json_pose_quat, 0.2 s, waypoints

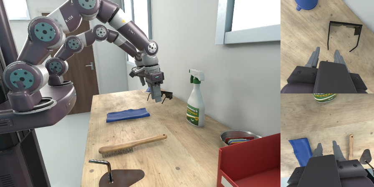R 534 -150 1056, 12 0 -99, 2 -100 0, 36. L 614 265 1025, 26 17 -95, 51 -86 -2, 49. Camera 303 -768 1274, 23 93 -28, 96 -26 -6
{"right": {"position": [0.534, -0.150, 1.056], "rotation": [0.000, -0.998, -0.008, -0.062], "gripper": 0.036}, "left": {"position": [0.614, 0.265, 1.025], "rotation": [0.050, -0.953, -0.257, -0.152], "gripper": 0.049}}

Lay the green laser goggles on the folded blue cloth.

{"right": {"rotation": [0.001, -0.998, -0.008, -0.061]}, "left": {"position": [0.656, 0.287, 1.012], "rotation": [0.057, -0.940, -0.286, -0.178]}}
